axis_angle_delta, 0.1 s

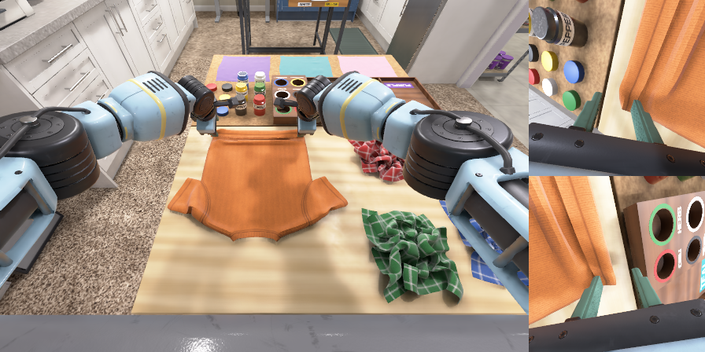R 771 -124 797, 50 0 -87, 87 0 50, 45. L 772 168 798, 50 0 -87, -87 0 -50, 45. Base. Head 0 53. Camera 199 0 1272, 60 0 -80, 0 -100 0

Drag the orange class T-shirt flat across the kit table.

right position: -0.1 0.0 1.1; rotation: 0.04 1.00 -0.02 0.4
left position: 0.0 0.0 1.2; rotation: 0.03 1.00 0.01 0.7
base: 0.0 0.0 0.0
